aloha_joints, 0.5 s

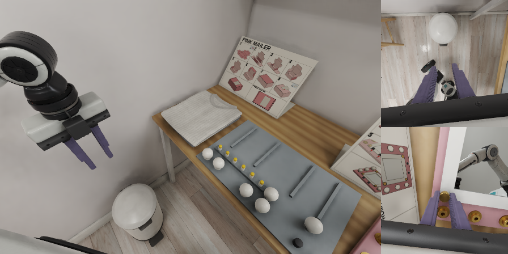R joints 40 79 -56 74 -94 73 127, 389 -598 46, 0 0 -100, -71 71 0, 23. L joints 102 77 -93 133 97 -94 -64, 319 303 224, 0 0 -100, 86 -51 0, 36. Torso joints 377. Base. Camera 148 19 586, 67 16 -73, 23 -97 0
[1.772, 1.351, -1.624, 2.324, 1.701, -1.645, -1.123, 0.28, 0.703, 1.382, -0.975, 1.290, -1.636, 1.279, 2.224, 0.18, 0.377, 0.000, 0.000, 0.000]

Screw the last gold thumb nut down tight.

[1.772, 1.350, -1.624, 2.324, 1.701, -1.645, -1.123, 0.28, 0.689, 1.382, -0.958, 1.294, -1.642, 1.278, 2.917, 0.00, 0.377, 0.000, 0.000, 0.000]
